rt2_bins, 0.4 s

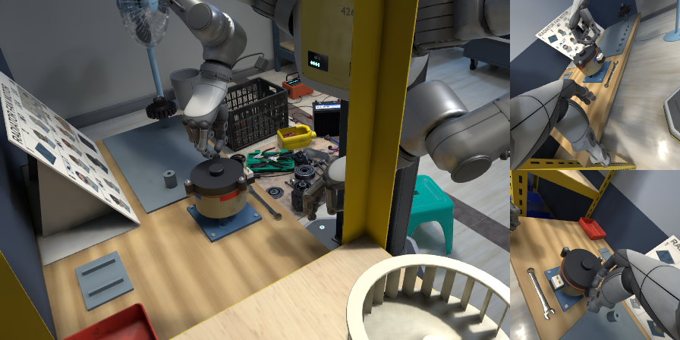R 492 -22 109, 0 0 -100, 96 28 0, 0, tips 18 40 122, 20 60 124, 7 48 68, -11 46 61. L 429 265 67, 0 0 -100, -56 83 0, 104, tips 9 10 133, 26 -112 134, 7 -112 135, -11 -43 71. Base. Camera 901 583 553, -53 -63 -56, -72 69 -8

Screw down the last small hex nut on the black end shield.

0 128 128 128 127 127 79 255 128 128 128 128 128 128 128 128 128 128 128 128 128 128 128 128 128 128 1 128 128 128 128 128 128 128 128 128 128 128 128 128 128 128
